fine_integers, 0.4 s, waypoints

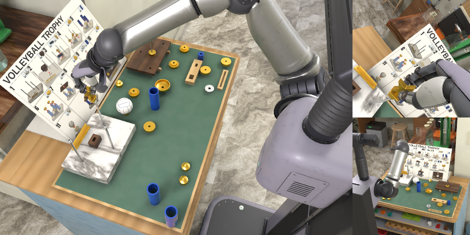R 603 -33 243, 0 0 -100, 100 6 0, 4, tips 13 32 105, 20 49 105, 6 48 105, -8 36 47. Base. Camera 207 372 866, 19 -53 -83, -94 -33 -1
60341,-3328,24264,-21529,-22857,77,387,1296,3221,10451,2002,4901,10518,581,4835,10532,-825,3576,4654,0,0,0

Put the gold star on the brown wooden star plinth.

60989,1975,25209,-22116,-22327,72,0,1396,4822,9851,1879,4072,10231,481,3935,10032,-821,3533,4688,-1,11,3
